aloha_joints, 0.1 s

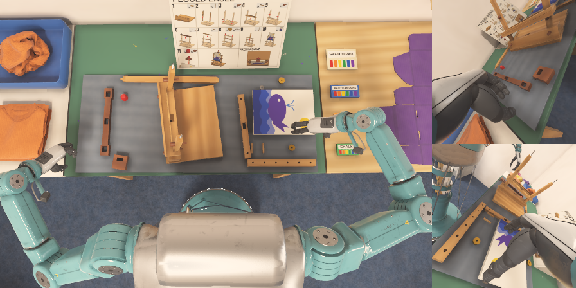R joints 44 71 -44 103 107 -69 -62, 412 -319 139, -1 0 -100, 16 99 0, 96, tips 15 -12 123, 21 106 124, 4 106 125. L joints -25 44 54 111 81 -85 -40, 299 519 144, 0 0 -100, -91 42 0, 31, tips 15 -24 124, 24 -70 125, 7 -70 125. Torso joints 330. Base. Camera 185 14 1154, 18 0 -98, 2 -100 0
[-0.439, 0.762, 0.951, 1.934, 1.413, -1.478, -0.701, 0.32, 0.015, -0.024, 0.124, 0.024, -0.070, 0.125, 0.007, -0.070, 0.125, 0.762, 1.240, -0.764, 1.791, 1.861, -1.212, -1.082, 1.00, 0.015, -0.012, 0.123, 0.021, 0.106, 0.124, 0.004, 0.106, 0.125, 0.330, 0.000, 0.000, 0.000]

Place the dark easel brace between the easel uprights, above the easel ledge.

[-0.444, 0.758, 0.957, 1.947, 1.411, -1.481, -0.695, 0.33, 0.015, -0.023, 0.124, 0.024, -0.070, 0.125, 0.007, -0.070, 0.125, 0.753, 1.251, -0.761, 1.795, 1.870, -1.203, -1.092, 1.00, 0.015, -0.012, 0.123, 0.021, 0.106, 0.124, 0.004, 0.106, 0.125, 0.330, 0.008, 0.007, 0.025]
